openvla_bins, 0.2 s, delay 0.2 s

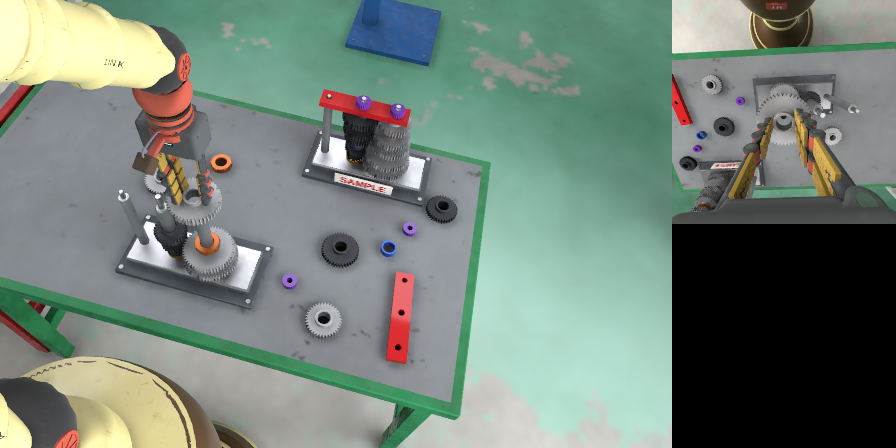R -245 -56 876, -7 54 84, -97 -25 8, 35. Base. Camera 1007, 7 -53 -85

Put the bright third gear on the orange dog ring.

128 137 144 128 128 128 48 128 128 128
